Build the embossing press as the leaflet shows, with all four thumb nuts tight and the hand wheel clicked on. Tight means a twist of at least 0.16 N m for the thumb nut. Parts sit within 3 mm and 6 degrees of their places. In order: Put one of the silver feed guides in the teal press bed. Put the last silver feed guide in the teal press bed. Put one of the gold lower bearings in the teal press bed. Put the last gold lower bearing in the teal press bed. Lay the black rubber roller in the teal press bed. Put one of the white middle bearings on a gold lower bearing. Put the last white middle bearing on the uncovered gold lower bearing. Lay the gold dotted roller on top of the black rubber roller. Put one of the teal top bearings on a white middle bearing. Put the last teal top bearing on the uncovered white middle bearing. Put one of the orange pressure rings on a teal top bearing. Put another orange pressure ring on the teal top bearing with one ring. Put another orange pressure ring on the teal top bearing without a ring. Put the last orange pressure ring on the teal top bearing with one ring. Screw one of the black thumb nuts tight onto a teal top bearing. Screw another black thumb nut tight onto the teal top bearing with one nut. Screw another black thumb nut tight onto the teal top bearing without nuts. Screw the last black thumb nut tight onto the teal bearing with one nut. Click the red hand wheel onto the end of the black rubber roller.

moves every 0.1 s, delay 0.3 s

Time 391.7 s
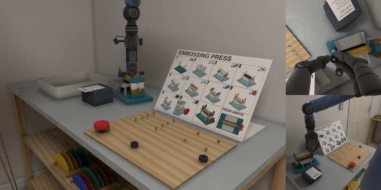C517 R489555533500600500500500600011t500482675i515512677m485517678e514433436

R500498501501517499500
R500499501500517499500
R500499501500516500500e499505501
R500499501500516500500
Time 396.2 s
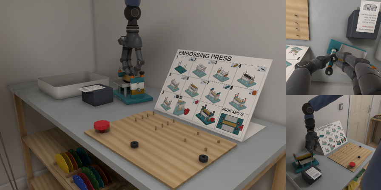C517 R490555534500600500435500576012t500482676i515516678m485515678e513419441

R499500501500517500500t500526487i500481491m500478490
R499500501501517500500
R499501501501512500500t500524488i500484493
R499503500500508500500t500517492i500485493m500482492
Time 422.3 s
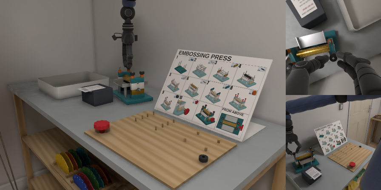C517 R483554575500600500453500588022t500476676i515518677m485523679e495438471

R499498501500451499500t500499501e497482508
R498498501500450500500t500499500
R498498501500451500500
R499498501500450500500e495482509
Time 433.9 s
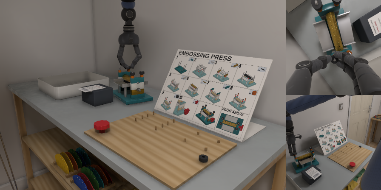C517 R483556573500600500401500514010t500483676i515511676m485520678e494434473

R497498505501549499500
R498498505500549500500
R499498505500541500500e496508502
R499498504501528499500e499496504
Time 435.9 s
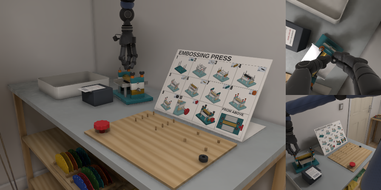C517 R481556574500600500552500585009t500483676i515510676m485519677e494437472

R501498501500519500500e498504502
R501498500500509500500i500489495
hold
hold
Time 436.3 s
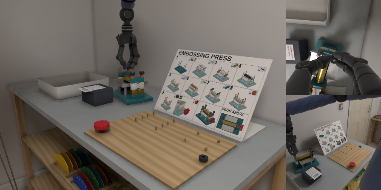C517 R482556575500600500581500559009t500483676i515510676m485519677e494440471

R501497500t500522490i500492497m500480492
R501495500500496499500t500508497i500497499m500493498
R501493500500479499500t500499500i500501500m500501500
R501492500500460500500t500498500i500502500m500502500
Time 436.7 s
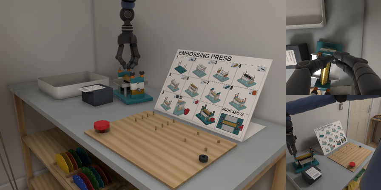C517 R482556575500600500582500557010t500483676i515510676m485519678e494440471

R501493499500451500500t500498499i500503499m500503499e499480507
R500496499500450500500t500499499e498480507
R500497501500450500500i500502500m500501500e497482507
R499499501500451500500i500506501
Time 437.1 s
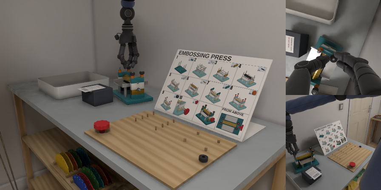C517 R482554574500600500545500590015t500479676i515512676m485521678e495434472

R499498501500451499500
R499498500500451500500t500499500i500506501e495481510
R500498500500451500500t500499501
R499498500500455500500t500498501i500503501
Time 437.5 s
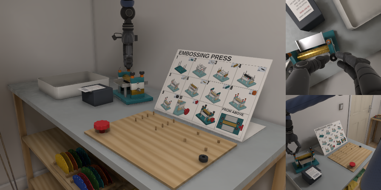C517 R483554574501600500461500592020t500478676i515518677m485523678e494426475

R499498500500472500500
hold
R499499500500499500500
hold
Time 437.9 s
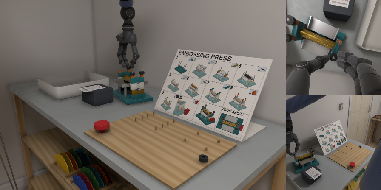C517 R483554575500600500420500560023t500476677i515521677m485522678e493418477

Rt500504500i500497500m500497500
R499502500t500505500i500496500m500496500
R499504500500501500500t500505500
R498503500500506500500t500499500i500496500m500496500
R498502500500511500500t500499500i500501501m500496501e498506501
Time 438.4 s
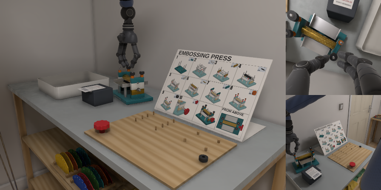C517 R483554575500600500419500559020t500478677i515520678m485521678e492419478

R498502500500514500500m500496501
R498500500500516499500i500501500m500495500
R498499500500517500500t500507498i500495498m500496498
R497499500500516500500t500518493i500486495m500489495
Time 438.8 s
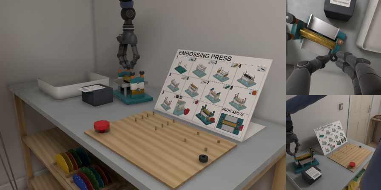C517 R483555574500600500427500568018t500478677i515519678m485517678e492421477

R497499499500516500500t500529486i500478491m500482491
R496499500500517500500t500529485i500477490m500481491
R497499501500517500500t500529485i500477490m500480490
R496498501500516500500t500528486m500481491
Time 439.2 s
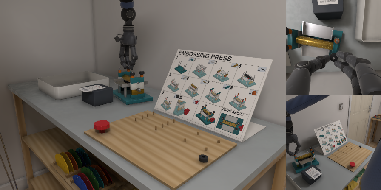C517 R483556574501600500446500584012t500480676i515517677m485513677e493424476

R496498501500516500500e498506501
R496498501500516500500
R496498501500516500500
R496498501500517500500
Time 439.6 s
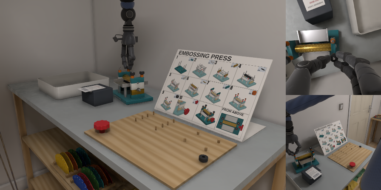C517 R483556574500600500473500596011t500481676i515516677m485512677e494427475

R496498501500517500500
R496498501500517500500
R496498501500520500500
R496498502501522500500
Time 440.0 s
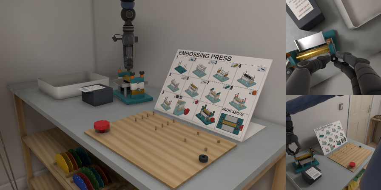C517 R483556574500600500495500600010t500481676i515516677m485512677e494430474

R497498502501523500500e499508500
R497498502500523500500
R497498502500517500500
R497498502500511500500
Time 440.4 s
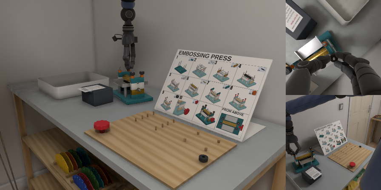C517 R483556574500600500529499596010t500481676i515515677m485513677e495434472

R499499500500500500500
hold
hold
hold
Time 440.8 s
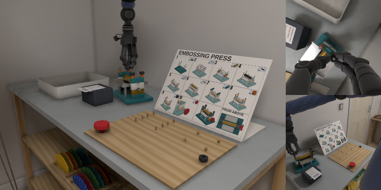C517 R483556574500600500545500590011t500481676i515514677m485514677e494435472

hold
Rt500526488i500482492m500480492
Rt500512496i500492497m500491497
Rt500499500i500501500m500501500
Rt500498500i500501500m500502500
Rt500497500i500503500m500503500
Rt500497500i500504500m500503500
Rt500495500i500507500m500508500
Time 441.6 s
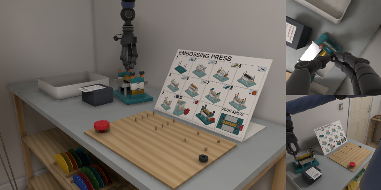C517 R483556574500600500542500591015t500478676i515516677m485516677e495435472

Ri500508500
Rt500499500
Ri500502500
R498498500
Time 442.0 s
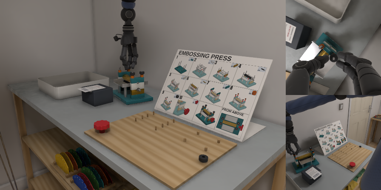C517 R483556574500600500542500591026t500474676i515523677m485522677e495435472

R499485498500498500500i500499501e502487500
R500466495500495500500e506461499
R506461482500493500500t500499500e512448492
R511468466500492500500e519460475
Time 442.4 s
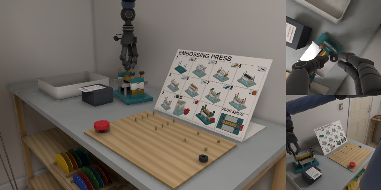C517 R483551573500600500540500592027t500475676i515525678m485524678e495433472

R515480455500492500500e524480463
R517492451499493501500e524492459
R517501449499494501500e522497457
R517503450499494500500e520500457
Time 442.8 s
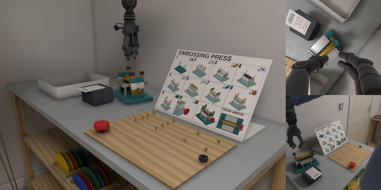C517 R488540558501600501529499596028t500474676i515524678m485524678e504414460

R517503451499494500500e518498458
R516506450499494501500e516499457
R516506450499494501500e515501456
R516505450499494500500
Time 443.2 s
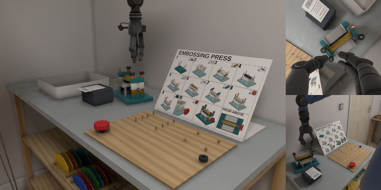C517 R496541538501600501521499598028t500474676i515524678m485524678e514413440

R516506450500494500500e512508451
R516506450500494500500
R516506450499494500500
R516506451499494500500
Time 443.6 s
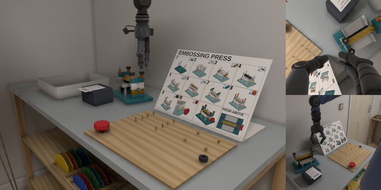C517 R504544516501600501511499599028t500474676i515524678m485524678e520413419

R516506451499494500500e505499455
R516505451500494500500e502497454
R516504450500494500500e501499452
R517504450500494500500e498499453
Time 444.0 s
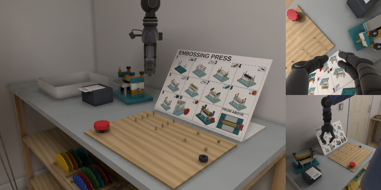C517 R513548491501600501500499600028t500474676i515524678m485524678e523414397

R516507450499494500500
R517506451499494500500
R517506451500494500500e494501455
R516505451500494500500e492499456
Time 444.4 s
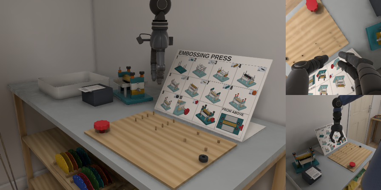C517 R520551471500600501492499600028t500474676i515524678m485524678e522413376

R516504451500494500500e490502457
R516505450499494500500e490502458
R516505450499494500500e489501461
R516506451500494500500
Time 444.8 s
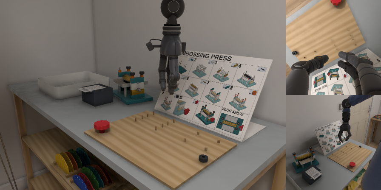C517 R528554449500600501482499598028t500474676i515524678m485524678e518413355

R516506451500494499500
R516506450500494499500e482513459
R516508451500495500500
R516512451499495500500
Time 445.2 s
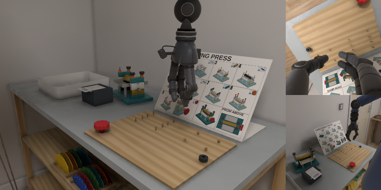C517 R536557426500600501473499596028t500474676i515524678m485524678e512414337

R515519457499493499500
R512528463500492499500
R507535475500493499500e500512501
R502537490500496499500e506512512
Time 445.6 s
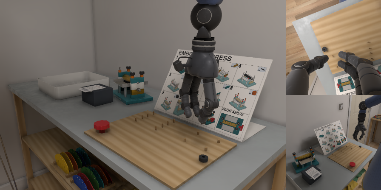C517 R545566403500600500462500593028t500474676i515524678m485524678e506418323

R499526499
R498509501
R498499501
hold
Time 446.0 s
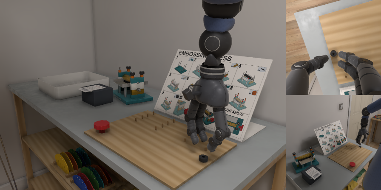C517 R546579398500600500457500591028t500474676i515524678m485524678e506422325

hold
hold
hold
R499499501
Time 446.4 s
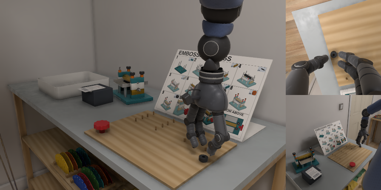C517 R546579398500600500458500591028t500474676i515524678m485524678e506423324

R499498501
hold
hold
hold
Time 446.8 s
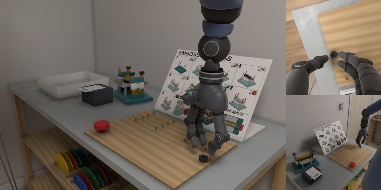C517 R546579399500600500458500591028t500474676i515524678m485524678e506423325

R498505500500499500500e502509505
R498512500500498501500e500516503
R498515499
R499514499
R499510500
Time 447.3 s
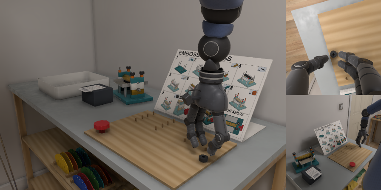C517 R546581399500600500457500590028t500474676i515524678m485524678e506426325

R498507500
hold
R499499500
hold
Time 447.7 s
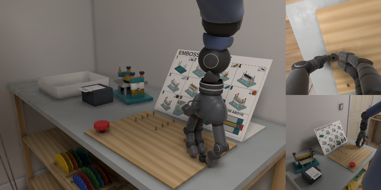C517 R546587398499600500456499590028t500474676i515524678m485524678e507429327

hold
Rt500504501i500495500m500496501
hold
Rt500505500i500494500m500496500
Rt500506500i500494500m500494500
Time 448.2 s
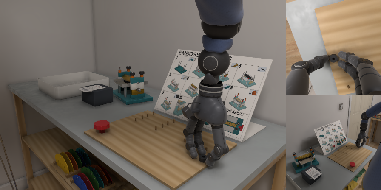C517 R546588398499600500456499590028t500474676i515524678m485524678e507429327

Rt500506500i500495500
Rt500501500i500499500m500495500
Rm500494499
Rt500505498i500496499m500498499
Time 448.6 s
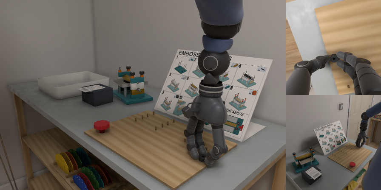C517 R546588399499600501456499590016t500480677i515518679m485519678e507429327

Rt500509497i500494498m500497499
Ri500494498
Ri500494498m500496498
hold
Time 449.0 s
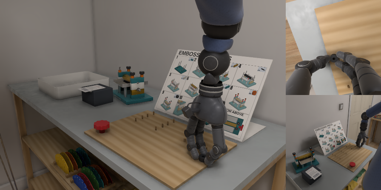C517 R546588399499600501456499590014t500481677i515518678m485517678e507429327

hold
R498492500
R498483501
R498475504499495499500
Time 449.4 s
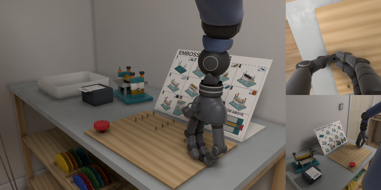C517 R546588399499600501456499590013t500481677i515518678m485517678e507429327

R495471509499489500500
R490469520500485500500e504487505
R485469532500484500500
R481474541499485500500
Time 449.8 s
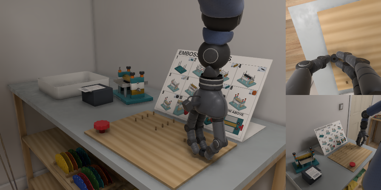C517 R546580399500600500451500587013t500481677i515518678m485517678e506425324

R479480546499486501500
R478485547500487501500
R478488548500487500500e515497535
R477489548500486500500e515497538
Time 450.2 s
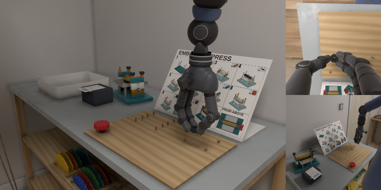C517 R539569414500600500432500573013t500481677i515518678m485517678e510421332

R477489548500486500500e514498539
R476490547500486501500e512501538
R477490548500486501500e511500540
R477490549501486500500e511498543
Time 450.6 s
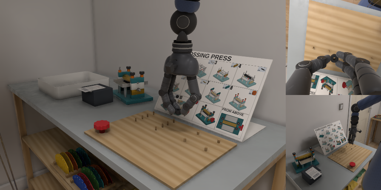C517 R529564435500600500418501557013t500481677i515518678m485517678e516419348

R477491548500486500500e509499544
R477489547500486500500e507499543
R478488548501487500500e506496545
R476492547500486500500e505498545
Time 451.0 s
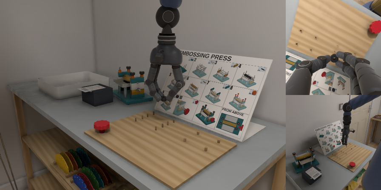C517 R518560459500600499407500536013t500481677i515518678m485517678e521419367

R477489548500486500500
R477488548500486500500
R477489548500486500500
R477490548500486500500e497497549
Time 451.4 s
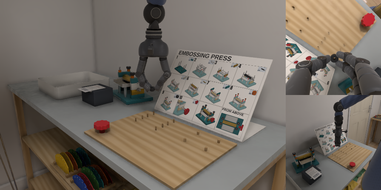C517 R510556478500600500402500517013t500481677i515518678m485517678e523417388

R478490548501486500500e496495550
R478490548501486500500e494496548
R477490548501486500500e492497546
R477490548501486500500
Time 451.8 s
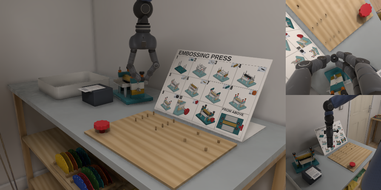C517 R500552500500600500400500496013t500481677i515518678m485517678e521415410

R477489548500486500500
R476490547500486500500
R477489548501486499500e484495547
R478490547501487499500e482494546
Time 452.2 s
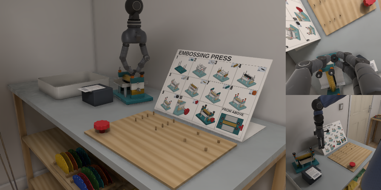C517 R490548521500600500403500474013t500481677i515518678m485517678e517413432

R477490548501488500500e480496546
R476493547501488500500
R477494547501488499500
R479498546501486499500
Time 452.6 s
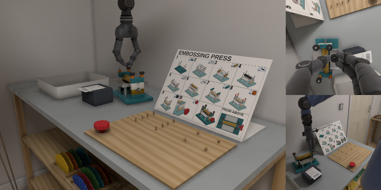C517 R479543545500600500412500452013t500481677i515518678m485517678e508410453

R481504540500485500500
R487513526501486500500
R492518513501489499500
R497513503501494499500
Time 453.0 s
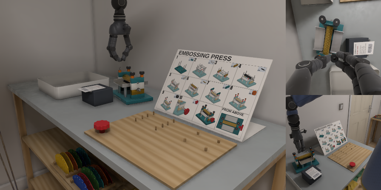C517 R471543563500600500422500437013t500481677i515518678m485517678e497411471

hold
hold
R498498500
hold
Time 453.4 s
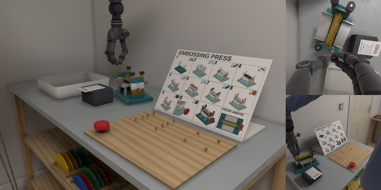C517 R469549569500600500432501427013t500481677i515518678m485517678e494414475

hold
hold
R498499499
hold
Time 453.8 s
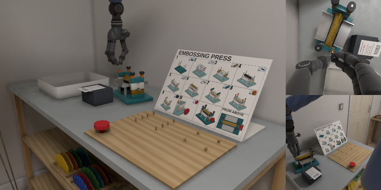C517 R469549569500600501432501427013t500481677i515518678m485517678e494414475

hold
hold
R499497500
R501498501499500500500
